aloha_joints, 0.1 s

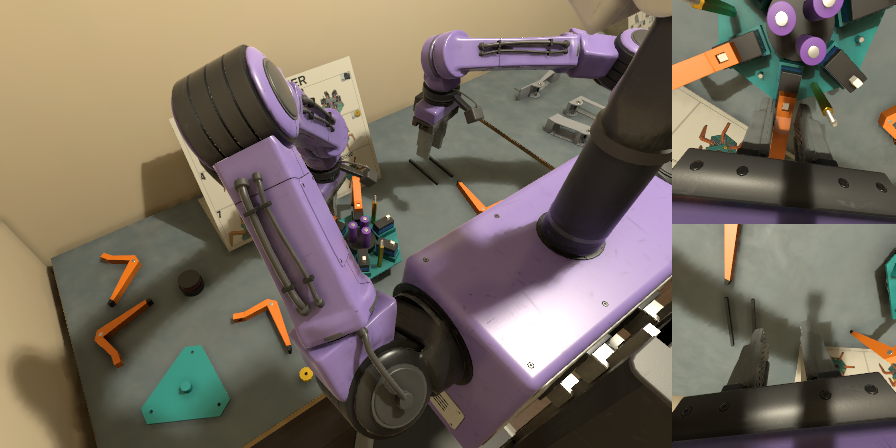R joints 102 57 85 118 -45 -112 83, 440 -198 153, 0 0 -100, -24 97 0, 36. L joints 142 6 33 109 -21 -53 94, 442 74 97, 0 0 -100, -49 87 0, 26. Torso joints 696. Base. Camera -47 360 745, 54 -35 -77, -56 -83 -2
[2.475, 0.103, 0.581, 1.910, -0.365, -0.922, 1.637, 0.28, 1.777, 0.995, 1.490, 2.054, -0.794, -1.957, 1.456, 0.39, 0.696, 0.000, 0.000, 0.000]

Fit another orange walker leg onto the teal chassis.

[2.523, 0.128, 0.599, 1.905, -0.317, -0.993, 1.637, 0.47, 1.777, 0.997, 1.491, 2.056, -0.796, -1.956, 1.457, 0.39, 0.697, 0.000, 0.000, 0.000]
